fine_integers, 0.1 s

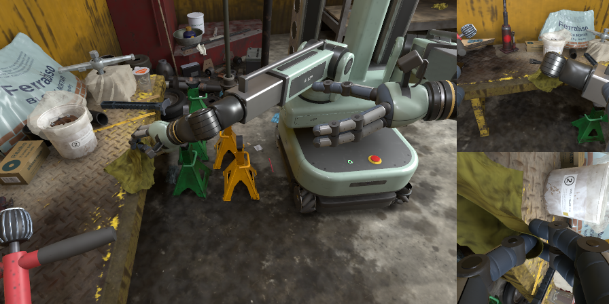R 330 -771 536, -36 -79 -49, -20 -44 87, 0, tips 0 -5 146, 12 4 147, -12 5 148. L 540 -370 759, -27 -95 -18, -96 28 0, 126, tips 0 75 145, 12 -74 147, -12 -74 147. Camera 916 -546 1024, -73 3 -68, 8 100 -4
33027,-77064,53617,20439,-4468,-2628,0,0,-491,14621,1151,438,14715,-1152,545,14759,54040,-36972,75930,11086,-14747,9274,12610,0,7511,14546,1152,-7407,14654,-1151,-7407,14654

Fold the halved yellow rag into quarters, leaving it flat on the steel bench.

32992,-75481,51731,19904,-4344,-2735,0,0,1885,13229,1151,-1448,13756,-1152,-1474,13716,54023,-36966,75950,11086,-14750,9275,12610,0,7516,14544,1151,-7410,14652,-1152,-7409,14652
